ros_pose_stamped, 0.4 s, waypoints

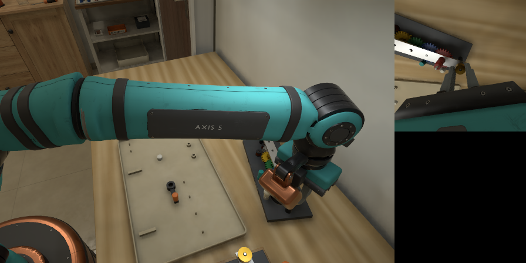R 925 -91 890, 1 0 -100, 47 -88 0, 24. Camera 673 -363 1381, 10 72 -69, 98 -18 -4
pose: {position: {x: 0.9251, y: -0.0908, z: 0.8900}, orientation: {x: 0.970, y: 0.243, z: 0.003, w: 0.001}}
gripper: {position: 0.0236}

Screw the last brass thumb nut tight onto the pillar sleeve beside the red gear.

pose: {position: {x: 0.9257, y: -0.0922, z: 0.8876}, orientation: {x: 0.998, y: 0.067, z: 0.002, w: 0.001}}
gripper: {position: 0.0000}
